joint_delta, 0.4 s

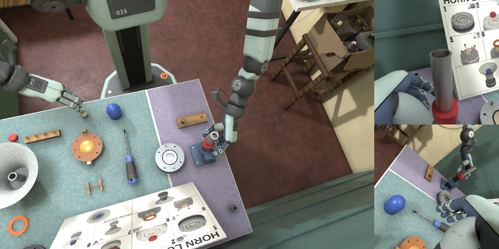R joints 155 2 -56 133 -65 -30 -82, 336 -282 199, 0 0 -100, 48 88 0, 81, tips 13 -10 103, 18 89 104, 3 89 105, -11 90 102. L joints 125 16 10 98 -23 8 7, 592 85 126, 1 -67 -74, -100 -2 1, 34, tips 13 -8 105, 13 -71 105, 5 -36 62, -8 -33 56. Torso joints 679. Base. Camera 713 -121 807, -28 22 -93, 38 92 10

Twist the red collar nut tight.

L536459539588653662664499t500500500m500500499r500500499 B500500500
